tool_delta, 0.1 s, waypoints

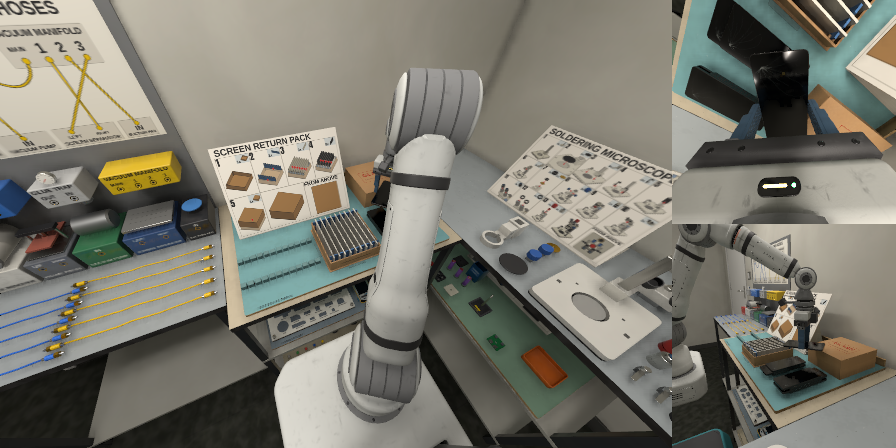R 180 494 629, 0 100 0, -90 0 44, 67. Base. Head -23 46. Camera 612, 0 72 69, 100 0 0

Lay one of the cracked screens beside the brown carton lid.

R477512500499499528494
